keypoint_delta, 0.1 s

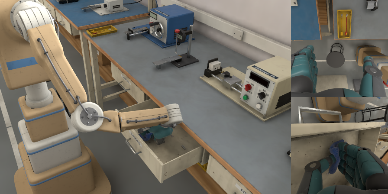R 31 884 969, -26 80 53, -36 -59 72, 2, tips 0 -21 180, 43 6 183, 14 7 183, -14 7 183, -43 6 183. L -478 481 1923, 2 100 2, 52 0 -86, 156, tips 0 97 180, 43 -93 183, 14 -93 183, -14 -93 183, -43 -93 183. Camera 942, 0 58 82, 100 0 0

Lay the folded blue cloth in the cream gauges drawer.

R496497507516518469518529465t500525489i500491496m500491496r500491496l500491496 L500500500
